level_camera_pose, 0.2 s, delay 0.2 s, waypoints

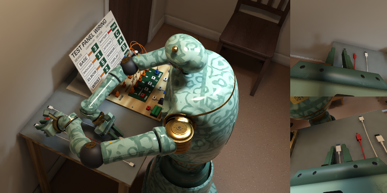R 1 1418 944, 73 61 -31, -39 1 -92, 23. L -361 1330 932, -76 57 32, 40 2 92, 23. Base. Camera 1433, 7 76 65, 100 -9 0
R500854486573561469461501408023 L410833483424557532540502592023 B500500500

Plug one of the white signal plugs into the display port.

R500855486573561470461501408000
